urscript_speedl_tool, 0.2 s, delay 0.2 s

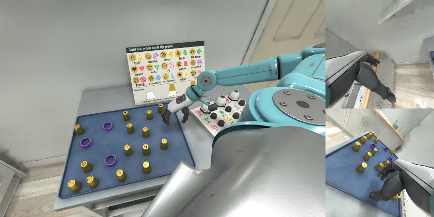R 56 492 399, 0 100 0, -100 0 -7, 52, tips 15 13 125, 22 80 126, 4 80 126. L -505 -25 28, 0 100 0, 79 0 -62, 96, tips 15 12 123, 21 -106 124, 4 -106 125. Base. Head -52 46. Camera 1402, 0 72 69, 100 0 0

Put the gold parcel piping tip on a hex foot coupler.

speedl(in_tool([0.057, 0.123, 0.008, 0.01, -0.01, -0.66]), a=5) # right
rq_move(116) # right
set_thumb([0.000, 0.000, 0.000]) # right
set_index([0.000, 0.000, 0.000]) # right
set_middle([0.000, 0.000, 0.000]) # right
speedl(in_tool([0.000, 0.000, 0.000, 0.00, 0.00, 0.00]), a=5) # left
rq_move(0) # left
set_thumb([0.000, 0.000, 0.000]) # left
set_index([0.000, 0.000, 0.000]) # left
set_middle([0.000, 0.000, 0.000]) # left
set_base([0.000, 0.000, 0.00])
set_head([0.00, 0.00])
